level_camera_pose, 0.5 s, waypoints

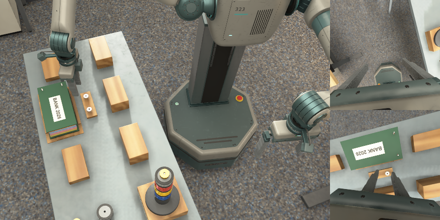R -317 1084 801, 0 100 0, 2 0 100, 46. L 400 960 472, 0 100 0, -99 0 -12, 128. Base. Camera 1986, 3 84 54, 100 -4 0
R421771450500600500502500600046 L600740368500600500401500488128 B500500500

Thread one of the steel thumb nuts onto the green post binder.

R426775454500600500460500592046
